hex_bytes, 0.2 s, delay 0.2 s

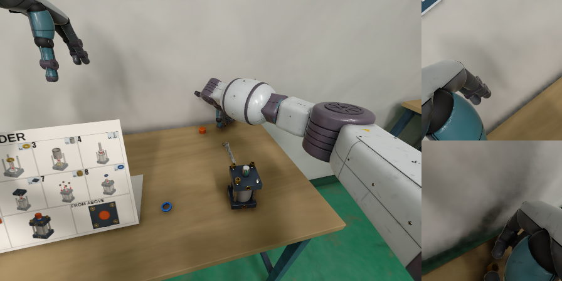R 75 510 779, -1 100 0, 70 0 71, 10, tips 24 37 133, 26 80 135, 9 54 93. L -360 129 476, 0 100 0, 9 0 -100, 119, tips 21 14 152, 30 -130 154, 6 -130 154. Base. Camera 1363, 0 61 79, 100 0 0

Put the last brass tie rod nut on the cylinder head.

800800800800800800FCC8008008008027ED801800800800800800800800800800000800800800800800800800800800800800800
